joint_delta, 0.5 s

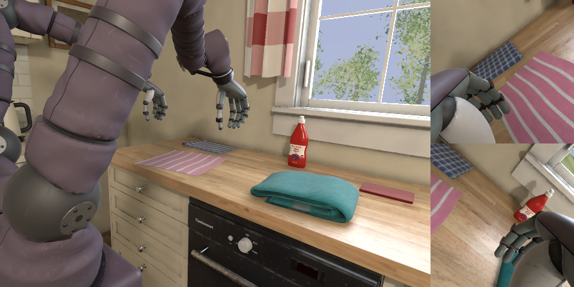R joints -10 16 21 107 -56 44 55, 605 -65 212, -1 0 -100, 100 7 -1, 44, tips 15 12 140, 21 71 141, 4 71 141, -12 72 136, -27 75 121. L joints -4 5 2 109 -40 35 29, 590 293 201, 0 -1 -100, -100 -5 0, 44, tips 15 -12 140, 21 -71 141, 4 -71 141, -12 -72 136, -27 -75 121. Torso joints 506. Camera -65 -566 326, 76 62 -21, 64 -77 4

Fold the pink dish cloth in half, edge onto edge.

R452668497361440496509498t500500500i500499500m500499500r500499500l500498500 L516584467442460466549498t500500500i500501500m500501500r500501500l500502500
